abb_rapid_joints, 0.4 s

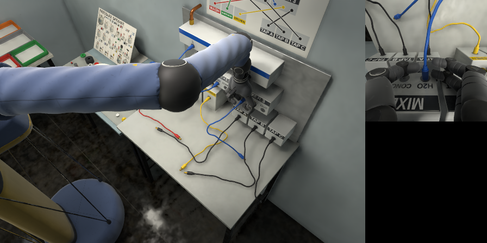R joints 92 45 -116 71 -61 5 27, 929 -495 1017, 14 0 -99, -2 100 -1, 23, tips 0 -24 159, 15 21 160, -15 22 160. Torso joints 924. Base. Camera 254 -969 1961, 35 49 -80, 76 -64 -6
MoveAbsJ [92.4,44.9,-115.7,71.0,-60.6,4.9,27.4], vmax, fine, tool0;
g_MoveTo 22.8;
Set_thumb [0.0,-23.7,158.9];
Set_index [15.2,21.2,160.0];
Set_middle [-15.2,21.9,159.7];
Set_torso [924.2];
Set_base [0.0,0.0,0.0];

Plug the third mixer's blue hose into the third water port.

MoveAbsJ [92.9,45.6,-115.6,72.4,-61.0,4.5,27.8], vmax, fine, tool0;
g_MoveTo 22.0;
Set_thumb [0.0,-23.0,158.8];
Set_index [15.2,21.4,159.8];
Set_middle [-15.2,21.6,160.4];
